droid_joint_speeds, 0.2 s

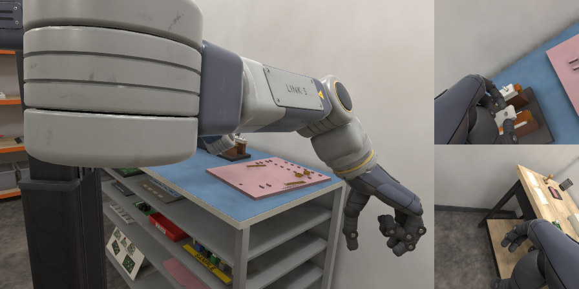R joints 65 97 -94 113 64 -60 58, 492 -240 175, 1 0 -100, 100 0 1, 49, tips 15 14 125, 24 79 126, 6 78 125, -10 40 66, -21 40 60. L joints 49 51 43 73 -7 -82 -42, 304 728 105, 3 4 -100, -67 -74 -5, 8, tips 18 -31 106, 18 -62 108, 7 -45 62, -10 -43 56, -22 -42 51. Torso joints 620. Base. Camera 251 -658 428, -2 97 -25, 100 3 4

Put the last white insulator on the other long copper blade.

[0.00, 0.00, 0.00, 0.00, 0.00, 0.00, 0.00, 0.49, 0.000, 0.000, 0.000, 0.000, 0.000, 0.000, 0.000, 0.000, 0.000, 0.000, 0.000, 0.000, 0.000, 0.000, 0.000, 0.01, -0.01, 0.01, 0.00, 0.01, 0.00, -0.02, 1.00, 0.000, 0.000, 0.000, 0.000, 0.000, 0.000, 0.000, 0.000, 0.000, 0.000, 0.000, 0.000, 0.000, 0.000, 0.000, 0.000, 0.000, 0.000, 0.00]
